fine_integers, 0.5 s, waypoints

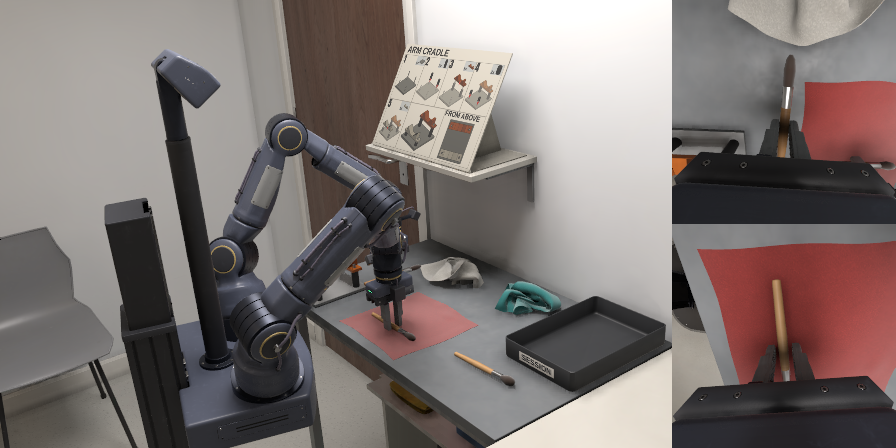R 409 12 17, 0 0 -100, 97 26 0, 22. L 480 189 64, 0 0 -100, 20 -98 0, 13. Base. Camera -104 -1548 913, 23 91 -35, 95 -28 -11
40865,1177,1706,19143,24897,68,2243,47977,18920,6442,31243,3139,-31,1339,0,0,0

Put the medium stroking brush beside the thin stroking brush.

40890,1042,4152,19139,24888,77,2243,47980,18908,6445,31247,3136,-18,906,0,0,0
